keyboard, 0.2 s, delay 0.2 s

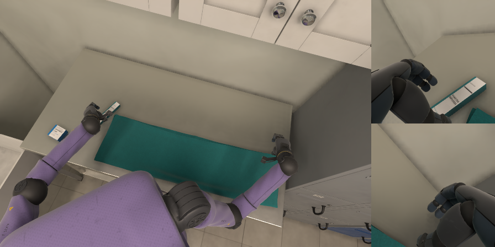R 475 942 329, 18 97 17, 25 -22 94, 40, tips 17 12 106, 26 68 106, 7 68 106. L -340 962 480, 18 94 28, 71 7 -71, 56, tips 17 -5 105, 26 -76 107, 7 -76 107. Camera 1034, 6 91 42, 100 -7 0

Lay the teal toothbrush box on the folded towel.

L> a3 q1 l1
